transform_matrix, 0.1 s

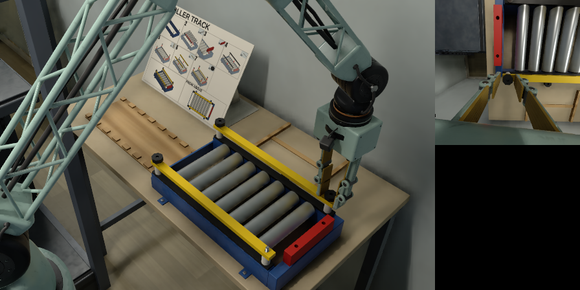R 722 -285 135, 0 0 -100, 11 99 0, 43. Camera -42 -694 990, 52 56 -65, 73 -68 0
matrix: -0.994 0.107 0.000 0.722 0.107 0.994 0.003 -0.285 0.000 0.003 -1.000 0.135; gripper: 0.043

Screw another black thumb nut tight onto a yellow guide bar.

matrix: -0.994 0.113 0.000 0.722 0.113 0.994 0.002 -0.285 0.001 0.002 -1.000 0.134; gripper: 0.044
